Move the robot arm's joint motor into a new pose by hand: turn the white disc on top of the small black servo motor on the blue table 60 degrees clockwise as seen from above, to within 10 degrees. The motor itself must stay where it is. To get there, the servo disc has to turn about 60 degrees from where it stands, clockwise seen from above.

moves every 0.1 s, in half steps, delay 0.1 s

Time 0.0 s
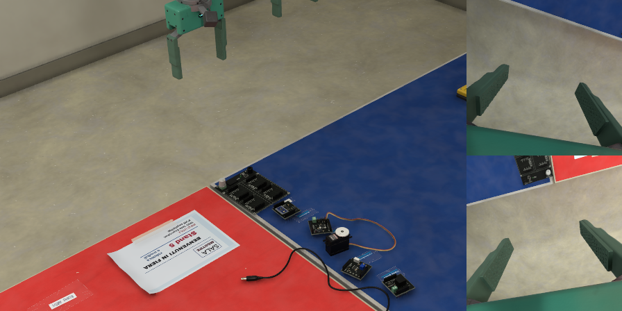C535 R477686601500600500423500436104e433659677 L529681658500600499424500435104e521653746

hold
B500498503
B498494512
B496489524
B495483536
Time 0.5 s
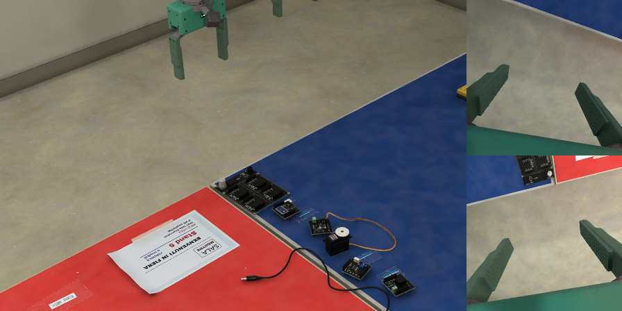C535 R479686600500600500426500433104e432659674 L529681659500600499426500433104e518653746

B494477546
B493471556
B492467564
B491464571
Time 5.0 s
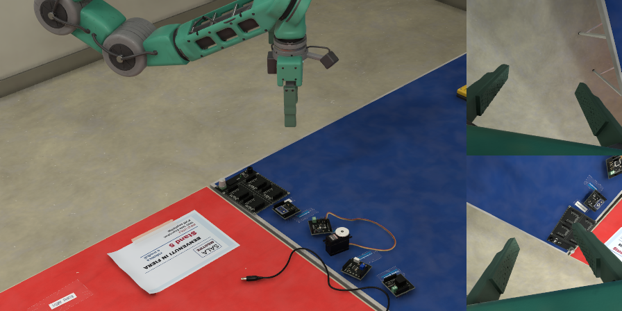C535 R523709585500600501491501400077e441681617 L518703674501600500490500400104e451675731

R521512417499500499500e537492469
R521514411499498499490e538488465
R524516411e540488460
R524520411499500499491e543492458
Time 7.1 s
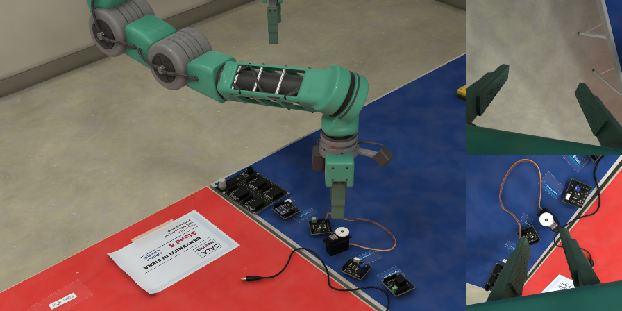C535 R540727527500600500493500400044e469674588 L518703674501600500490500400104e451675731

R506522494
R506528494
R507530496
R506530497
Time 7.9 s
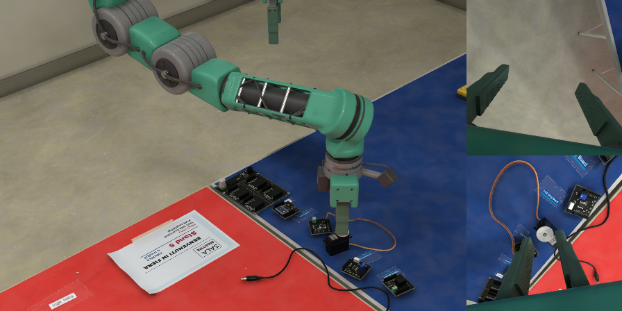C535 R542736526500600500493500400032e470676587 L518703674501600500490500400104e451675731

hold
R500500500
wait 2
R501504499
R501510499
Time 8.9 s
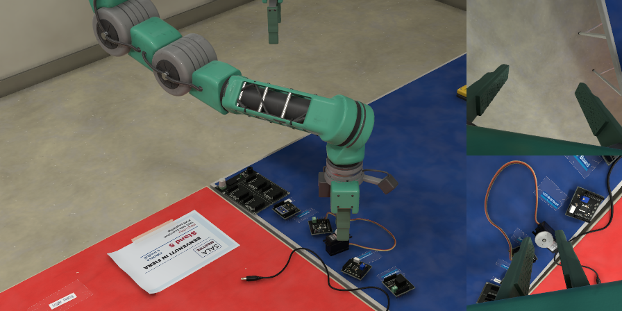C535 R542739525500600500493500400032e471677587 L518703674501600500490500400104e451675731

R501506501
hold
R500502500
hold
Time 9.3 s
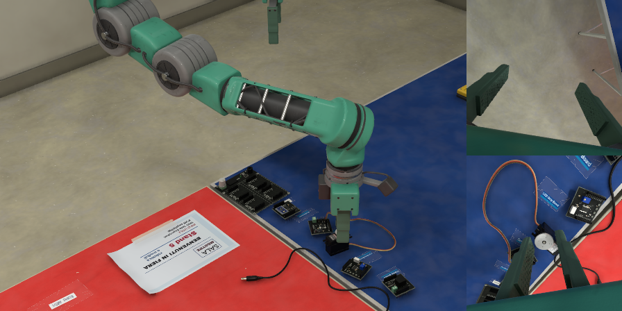C535 R542740526500600500493500400032e471677587 L518703674501600500490500400104e451675731

hold
R500500500500500500484
hold
hold
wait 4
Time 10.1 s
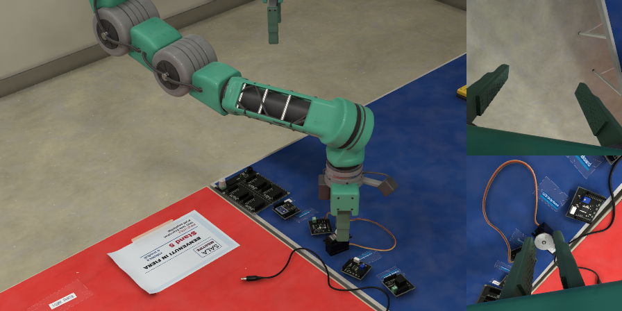C535 R542740526500600500493500400025e471677587 L518703674501600500490500400104e451675731

hold
hold
R500500500500500500490
hold
hold
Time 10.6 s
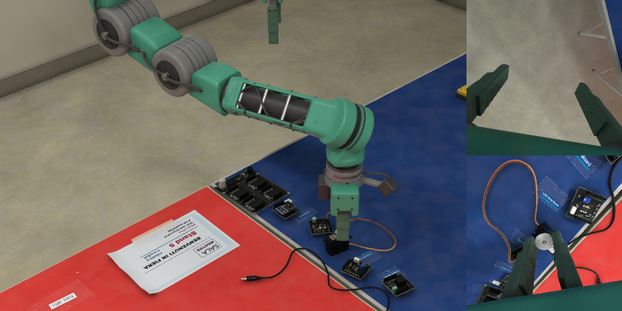C535 R542740526500600500493500400024e471677587 L518703674501600500490500400104e451675731

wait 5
R500502500
R500504500
hold
R500506500
hold
R500508500
hold
hold
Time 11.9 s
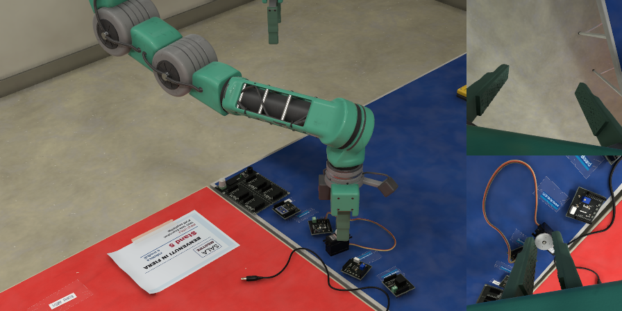C535 R542740525500600500493500400024e471677587 L518703674501600500490500400104e451675731

hold
R500510500
hold
R499512501
R499514501
R497516503
hold
R496518504
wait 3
R494518506500504500500
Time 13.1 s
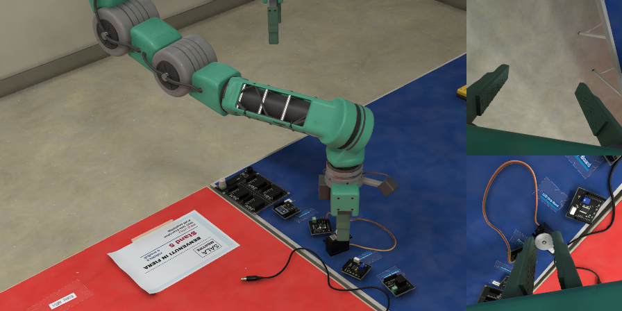C535 R543740525500600500493500400024e470677587 L518703674501600500490500400104e451675731

R494518506500508500500
R494520506501512501500
R494520506501516501500
R493520507501520501500
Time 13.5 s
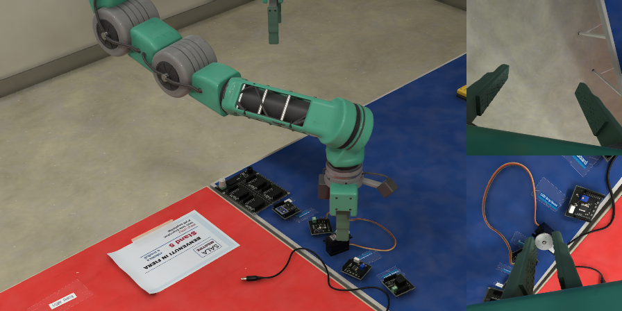C535 R543740525501600500485500401024e470678587 L518703674501600500490500400104e451675731

R493520507500520500500
R493520507501518501500
R494520506501512501500
hold
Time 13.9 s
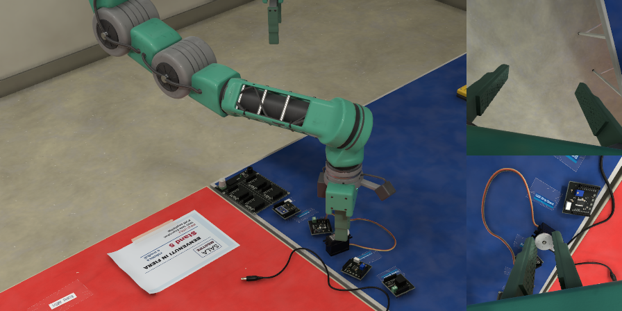C535 R543740525501600500473500404024e470678587 L518703674501600500490500400104e451675731

hold
R493520507501508501500
R493520507501516501500
R493520507501526501500
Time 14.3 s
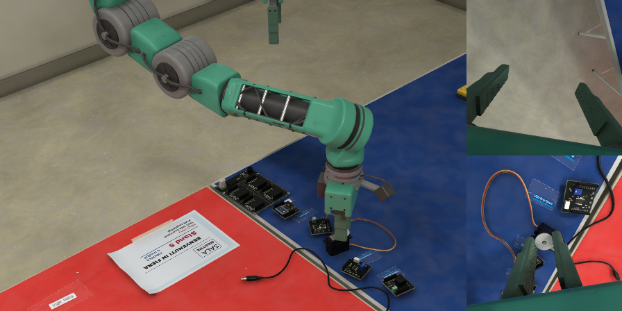C535 R543740525501600500469500405024e470678587 L518703674501600500490500400104e451675731

R493520507501532501500
R493520507501536501500
R493520507501538501500
R493520507501538501500
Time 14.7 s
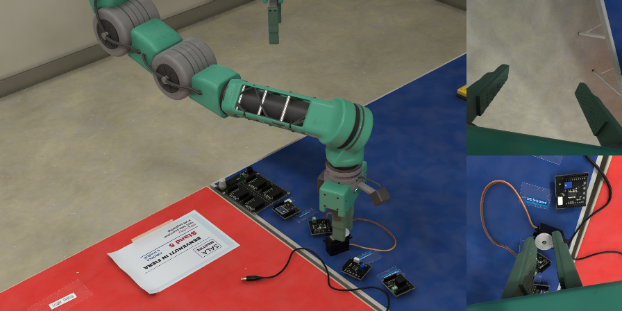C535 R542740525501600499446500416024e470679588 L518703674501600500490500400104e451675731

R493520507501540501500
R493520507501540501500
R493520507501538501500e499502501
R493520507501536501500e499502501
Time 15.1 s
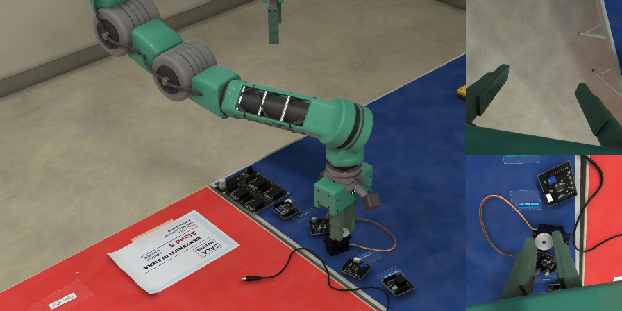C535 R542740525501600499427500432024e470680588 L518703674501600500490500400104e451675731

R493520507501536501500e499504501
R493520507501530501500
R493520507501524501500
R493520507501518501500
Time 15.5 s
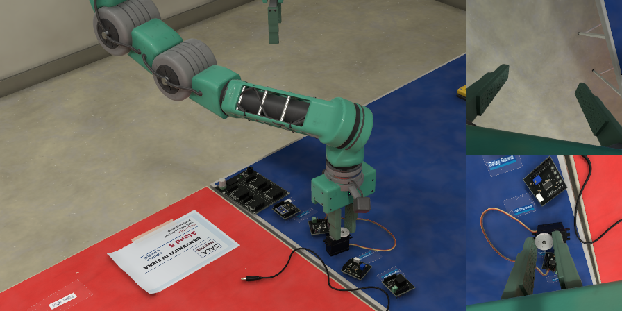C535 R542740526501600499413500451024e470680588 L518703674501600500490500400104e451675731

R493520507501512501500
R493520507501506501500
hold
hold
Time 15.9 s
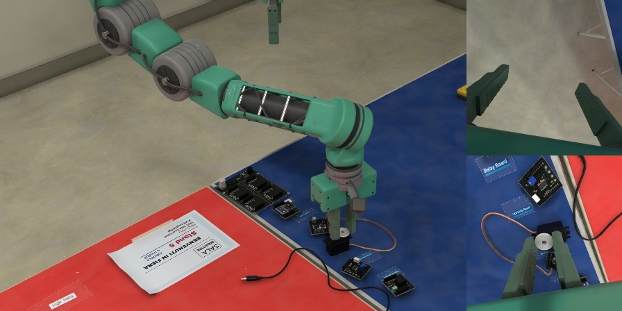C535 R542740526501600499410500456024e470680588 L518703674501600500490500400104e451675731

R494516506
R494514506
R496510504
R499508504
R499504501
R499502501
hold
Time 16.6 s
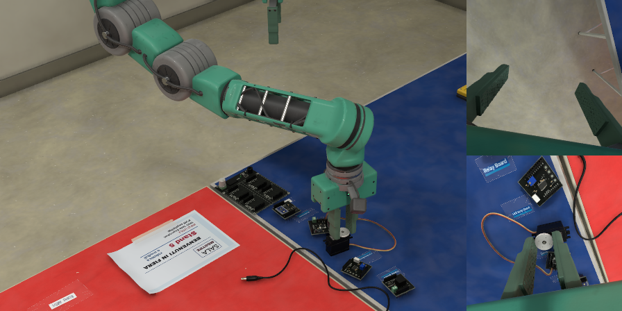C535 R542740526500600499410500456024e471680587 L518703674501600500490500400104e451675731

hold
R499502501501500501514
R499502501501500501507
hold
R499502501500500500500
hold
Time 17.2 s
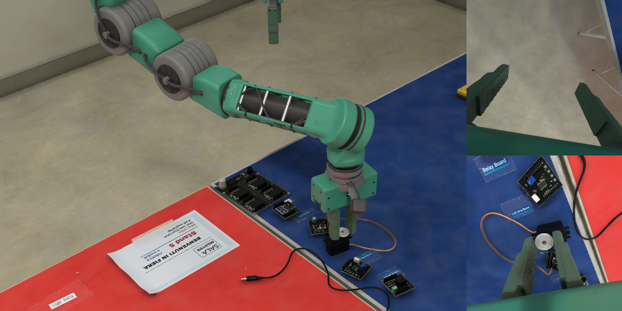C535 R542741526500600500410500456032e471679587 L518703674501600500490500400104e451675731

hold
hold
hold
hold
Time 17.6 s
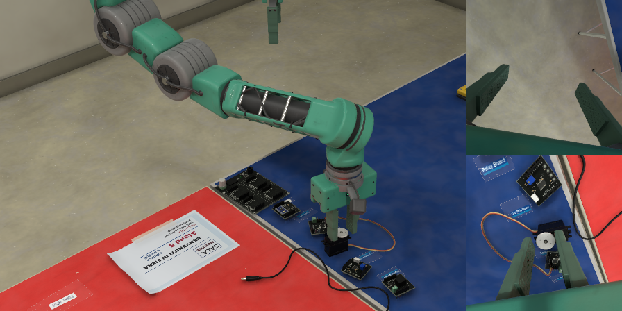C535 R542741526500600500410500456031e471679587 L518703674501600500490500400104e451675731

hold
R501496501
R501490501
R500484500
R500478500500500500505
R501470499
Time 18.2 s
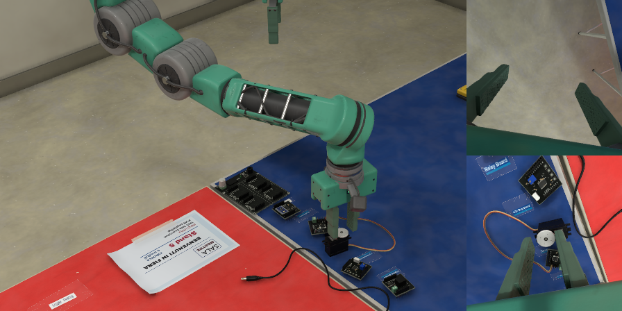C535 R542738526500600500410500456031e471679587 L518703674501600500490500400104e451675731

R500460500500500500519
R494448506
R486440514500500500527
R477434525
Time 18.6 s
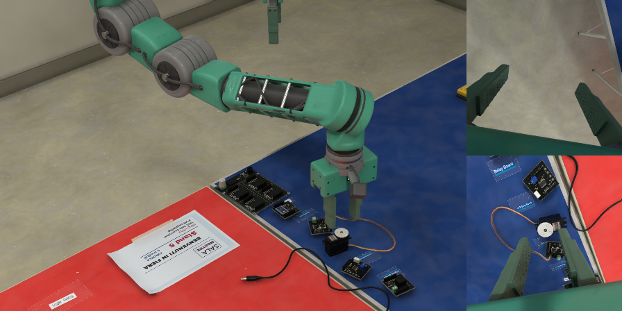C535 R542731526500600499410500456046e470678587 L518703674501600500490500400104e451675731

R472430534501500501525
R470434538
R473446538
R479462532
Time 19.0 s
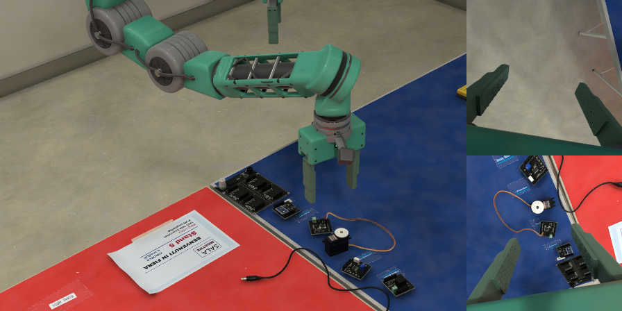C535 R536715533500600499410500456080e465677593 L518703674501600500490500400104e451675731

R483478523
R490490513
Re496492504 Le500502500
hold
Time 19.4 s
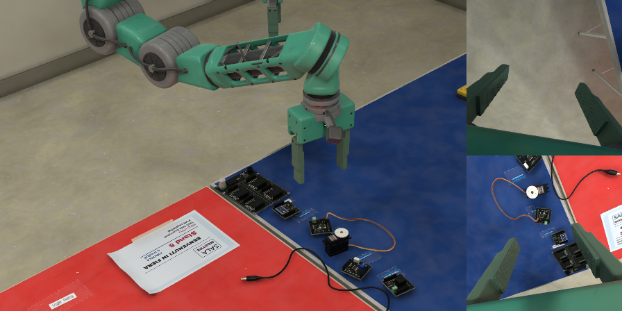C535 R533711537500600499410500456080e463676595 L518703674501600500490500400104e451675731

R500500500
hold
hold
hold
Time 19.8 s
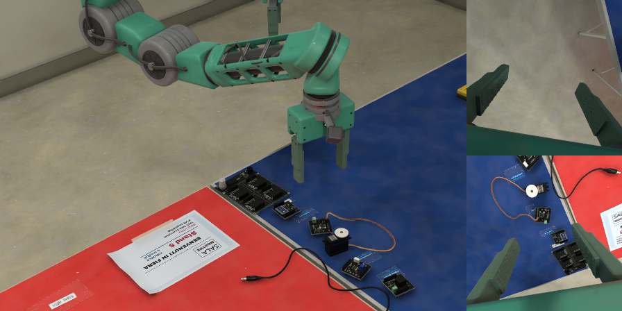C535 R533711537500600500410500456080e463675595 L518703674501600500490500400104e451675731

hold
hold
hold
hold
